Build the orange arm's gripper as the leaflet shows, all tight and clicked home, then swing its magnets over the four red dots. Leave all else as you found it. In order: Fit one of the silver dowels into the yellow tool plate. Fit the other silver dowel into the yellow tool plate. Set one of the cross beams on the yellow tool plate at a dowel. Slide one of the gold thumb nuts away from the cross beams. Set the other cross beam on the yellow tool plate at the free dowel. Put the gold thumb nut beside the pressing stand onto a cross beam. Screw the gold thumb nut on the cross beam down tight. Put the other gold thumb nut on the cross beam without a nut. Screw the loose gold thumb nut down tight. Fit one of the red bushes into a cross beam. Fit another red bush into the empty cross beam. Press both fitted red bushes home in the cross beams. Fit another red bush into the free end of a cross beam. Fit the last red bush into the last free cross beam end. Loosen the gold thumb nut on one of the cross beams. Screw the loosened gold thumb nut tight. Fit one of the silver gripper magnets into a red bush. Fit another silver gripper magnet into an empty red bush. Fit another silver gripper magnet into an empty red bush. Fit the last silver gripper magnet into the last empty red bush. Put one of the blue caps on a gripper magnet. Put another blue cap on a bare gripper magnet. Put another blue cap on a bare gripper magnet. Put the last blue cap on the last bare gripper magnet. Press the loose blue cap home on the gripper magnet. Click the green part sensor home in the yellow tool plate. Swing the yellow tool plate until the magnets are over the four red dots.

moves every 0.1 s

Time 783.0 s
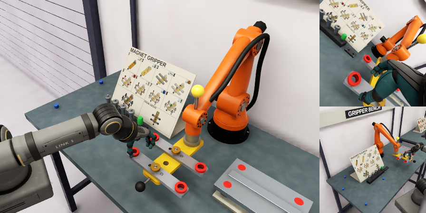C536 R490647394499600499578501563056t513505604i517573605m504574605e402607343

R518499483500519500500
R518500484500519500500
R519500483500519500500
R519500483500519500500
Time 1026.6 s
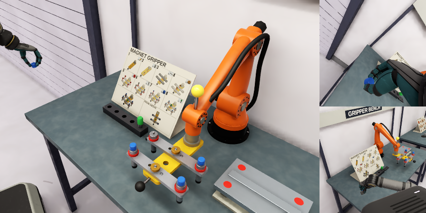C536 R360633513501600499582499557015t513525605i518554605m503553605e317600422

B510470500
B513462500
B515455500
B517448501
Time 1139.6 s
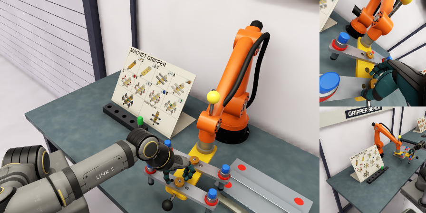C536 R518653373499600500595501532041t512512604i518566606m504565605e431610317

R500490501
R500486501
R500482501
R500480501
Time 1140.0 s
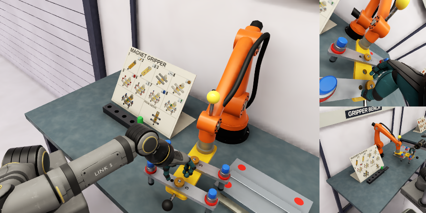C536 R518648373499600500595501532041t512512604i518566606m504566605e430609317

R500478500
R500478500
R500477500e502497502
R501477501
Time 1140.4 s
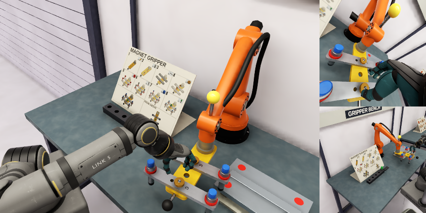C536 R518641373499600500595501533041t512512604i518566606m504566605e430607319

R502479501
R502483501
R501487501
R500492501
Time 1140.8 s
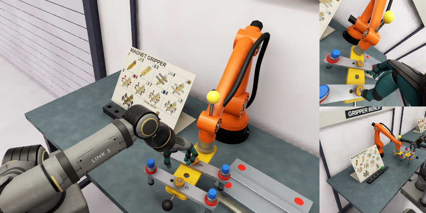C536 R518635373499600500595501532041t512512604i518566606m504566605e431606320

R500495501
hold
hold
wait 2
R497500507t500499500i500502499m500502500
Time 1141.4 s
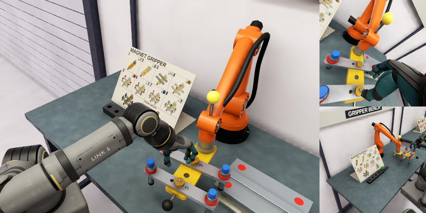C536 R518634373499600500595501532041t512512604i518566606m504566605e431605320

R494500515
R489500527i500502500e501493505
R485500536
R482501544
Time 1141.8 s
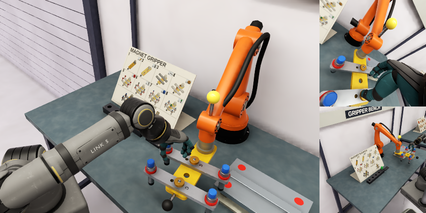C536 R515634380499600500595501532044t512512604i518568605m504568605e431603321

R479502548e504485513
R477501550
R476500550
R476499550e506482520
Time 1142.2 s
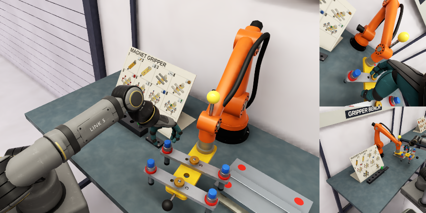C536 R507635396499600500595501532044t512512604i518568605m504568605e432597326

R476500551
R477500551e509482525
R478500550
R478503550e508482530
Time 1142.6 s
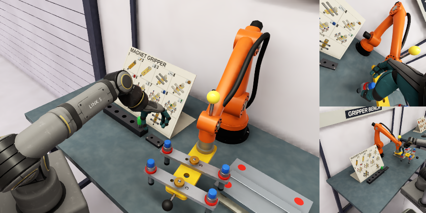C536 R500635411499600500595501532044t512512604i518568605m504568605e435591335

R479508550
R483515550e507482537
R487521549
R490525548e506483545
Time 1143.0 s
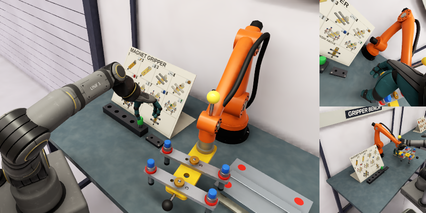C536 R493639429499600500595501532044t512512604i518568605m504568605e437585347

R491526547
R491527547e504488549
R491527547501500499500
R491528547e513500546
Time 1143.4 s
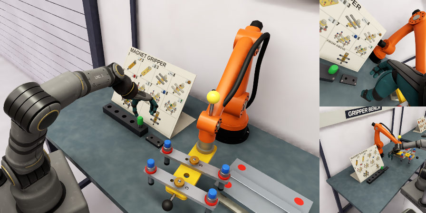C536 R490647443499600499595501532044t512512604i518568605m504568605e438580363

R491529547
R491530547
R492531545
R493531536
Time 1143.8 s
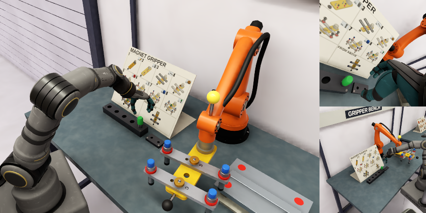C536 R486657461499600500595501532044t512512604i518568605m504568605e445583377

R494531525
R496526513500500500500
R498520505
R500511501
